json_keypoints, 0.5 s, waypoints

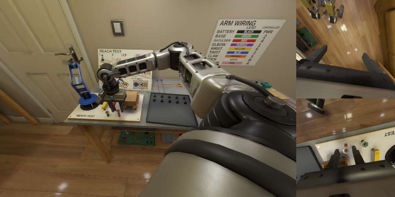R 461 -228 75, 0 0 -100, 78 63 -1, 39. L 236 327 343, 0 0 -100, 0 100 0, 110. Base. Head -48 40. Camera 97 -64 455, 51 -57 -64, -75 -67 0
{"right": {"points": [461.3, -227.9, 194.6, 437.8, -246.9, 74.8, 483.6, -209.7, 74.5]}, "left": {"points": [236.4, 327.3, 463.3, 236.4, 392.3, 343.3, 236.4, 262.3, 343.3]}, "base": [0.0, 0.0, 0.000], "head": [-0.843, 0.695]}

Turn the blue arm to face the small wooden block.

{"right": {"points": [475.6, -244.7, 283.0, 447.2, -285.6, 163.6, 517.2, -218.5, 163.3]}, "left": {"points": [236.3, 327.3, 463.4, 236.3, 392.3, 343.3, 236.3, 262.3, 343.4]}, "base": [-0.3, -0.1, 0.000]}
